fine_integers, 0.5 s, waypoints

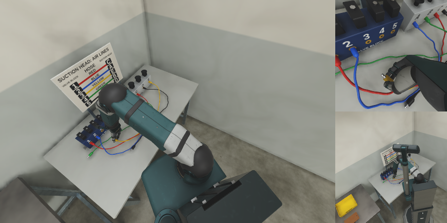R 485 312 71, -34 46 -82, 70 -46 -55, 11, tips 15 35 123, 24 60 124, 7 61 124. Base. Head -27 56. Camera 4 140 935, 50 -26 -83, -46 -89 0
48522,31166,7112,-22680,-11327,1421,1087,1502,3490,12308,2353,6042,12426,658,6111,12424,0,0,0,-4754,9702

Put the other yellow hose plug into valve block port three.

51465,32099,5535,-24107,-6877,1804,0,1706,5921,11294,2158,4810,11949,556,4771,11807,24,0,3,-4745,9703
